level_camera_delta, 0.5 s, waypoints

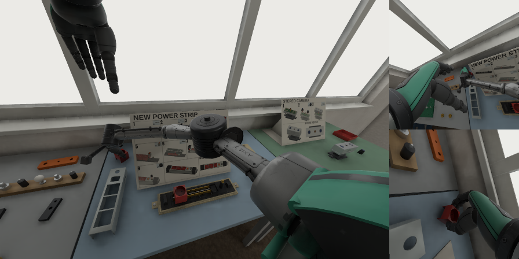R -315 469 452, 17 94 29, -84 -1 54, 38, tips 15 20 124, 24 72 125, 7 73 125, -10 40 61, -21 40 55. L -180 83 298, 0 100 0, 57 0 -82, 96, tips 15 12 123, 21 -106 124, 4 -106 125, -13 -107 122, -28 -104 102. Base. Camera 508, 5 55 83, 100 -9 0

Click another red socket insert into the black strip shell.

R512455471499506501485t502520495i499488498m500490497r500501496l500501497 L500500500 B500500500
